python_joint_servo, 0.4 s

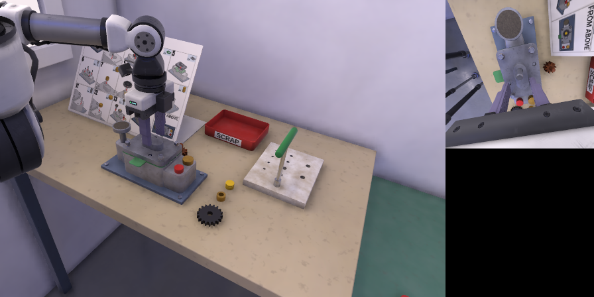R joints -76 95 89 133 86 88 -148, 586 58 123, 0 0 -100, 100 3 0, 40. Torso joints 669. Base. Camera 124 -336 517, 74 34 -58, 46 -88 7
arm.servo_j([-1.329, 1.654, 1.555, 2.324, 1.500, 1.528, -2.591])
arm.gripper.move(0.040)
torso.move(0.669)
base.move(0.000, 0.000, 0.000)

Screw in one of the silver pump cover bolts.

arm.servo_j([-1.281, 1.663, 1.549, 2.397, 1.493, 1.521, -2.693])
arm.gripper.move(0.019)
